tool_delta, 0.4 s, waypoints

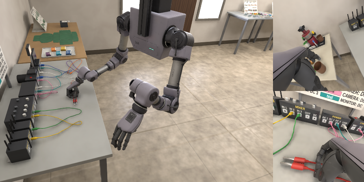R -430 899 1149, 9 94 -34, -99 6 -9, 0, tips 16 37 109, 21 50 110, 5 43 74, -11 40 66, -27 38 59. L -10 635 561, 0 100 0, 71 0 70, 96, tips 15 12 123, 26 -106 124, 5 -106 125, -16 -106 122, -40 -102 103. Base. Camera 897, 4 57 82, 100 -6 0

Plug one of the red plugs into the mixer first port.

R500500501t500505497i499495496m500500494r500500495l500500497 L500500500t500500500i500500500m500500500l500500500 B500500500
